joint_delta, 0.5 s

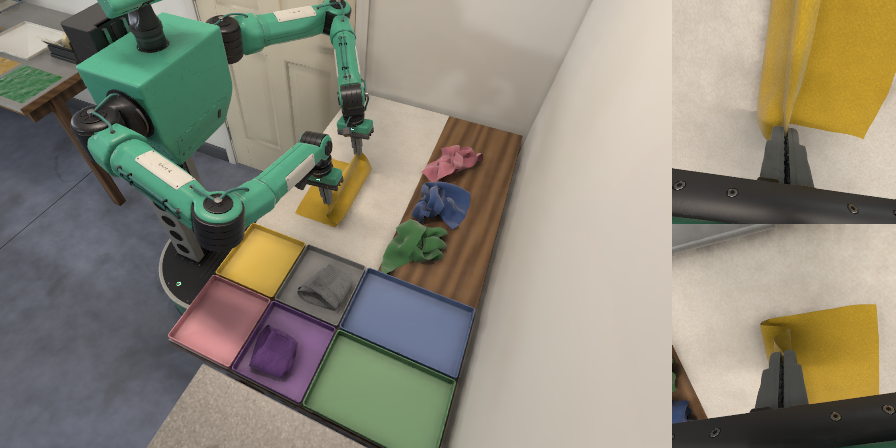R joints 88 16 -101 103 -104 78 -1, 532 26 98, 15 1 -99, -99 0 -15, 2. L joints 85 59 -99 118 74 -75 -28, 527 276 92, 15 -1 -99, -99 0 -15, 2. Torso joints 616. Base. Camera 894 -695 1013, -26 56 -79, 91 42 0

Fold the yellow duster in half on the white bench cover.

R471485435602327506659498 L431551467608286557616502 B500500500
